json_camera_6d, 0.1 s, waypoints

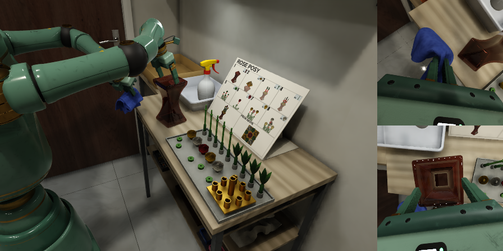R -87 -207 1024, 23 67 70, 70 39 -60, 94. L -257 -147 1068, 22 44 87, 91 22 -34, 11. Base. Camera 1393, 1 -84 -53
{"right": {"position": [-0.087, -0.207, 1.024], "rotation": [0.677, -0.633, 0.377, 0.698, 0.389, -0.601], "gripper": 0.094}, "left": {"position": [-0.257, -0.147, 1.068], "rotation": [0.340, -0.869, 0.359, 0.915, 0.217, -0.340], "gripper": 0.011}, "base": [0.000, 0.000, 0.000]}

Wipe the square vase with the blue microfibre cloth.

{"right": {"position": [-0.086, -0.204, 1.025], "rotation": [0.674, -0.632, 0.382, 0.704, 0.392, -0.592], "gripper": 0.094}, "left": {"position": [-0.256, -0.147, 1.069], "rotation": [0.348, -0.870, 0.349, 0.911, 0.226, -0.345], "gripper": 0.007}, "base": [0.000, 0.000, 0.001]}
